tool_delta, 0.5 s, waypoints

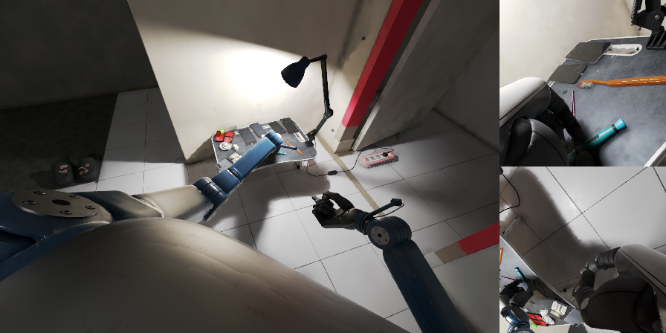R 261 656 440, -55 -4 83, -2 100 3, 0, tips 46 111 135, 41 156 173, 7 57 91, -14 54 83, -31 53 78. L 143 873 841, 2 100 9, -12 10 -99, 1, tips 24 -49 154, 26 -81 157, 9 -62 96, -14 -57 85, -30 -57 77. Camera 1115, 0 76 65, 100 0 0

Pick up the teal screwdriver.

Rt500501500i500500500m500500500r500500500l500500500 L500500503500500500499t500496499i500503499m500500500r500498498l500499499
